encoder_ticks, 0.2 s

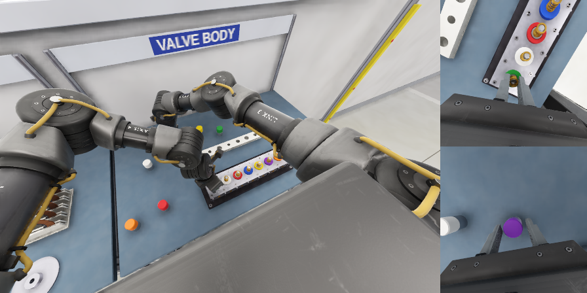R joints 86 -6 -119 50 -49 10 -72, 660 11 43, 19 19 -96, 71 -71 0, 51. L joints 92 -13 -112 108 -56 -16 -48, 348 -114 82, 7 -26 -96, -97 -25 0, 17. Torso joints 822. Base. Camera 118 -31 650, 54 -26 -80, -43 -90 0
3021,1979,696,2613,1486,2160,1234,51,3094,1903,771,3281,1409,1865,1506,17,822,0,0,2048

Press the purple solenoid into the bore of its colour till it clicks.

3014,1974,692,2600,1491,2161,1229,51,3080,1901,761,3272,1414,1855,1497,0,822,0,0,2048
